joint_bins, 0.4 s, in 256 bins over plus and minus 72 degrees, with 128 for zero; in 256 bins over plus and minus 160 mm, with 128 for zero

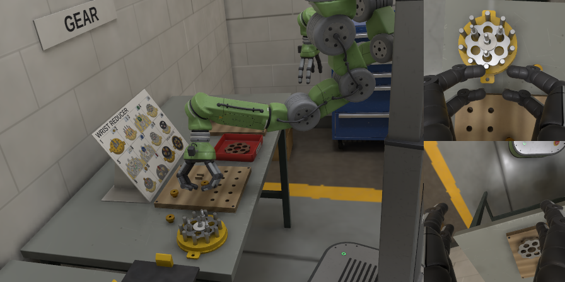R joints 31 -37 93 63 105 164 -15, 377 -372 144, 0 0 -100, 0 100 0, 126, tips 18 -74 147, 18 74 147, -18 74 147, -18 -74 147. L joints 35 -23 75 55 112 120 -64, 366 535 86, -15 46 -88, 95 31 0, 26, tips 19 23 130, 18 -19 129, -18 -19 129, -18 19 129. Torso joints 766. Base. Camera -321 1328 761, 55 -71 -44, -82 -55 -14

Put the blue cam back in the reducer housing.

128 128 128 128 128 128 128 255 128 128 128 128 128 128 128 128 128 128 128 128 104 127 131 126 115 144 139 58 128 128 129 128 126 129 128 125 129 128 131 129 128 128 128 128
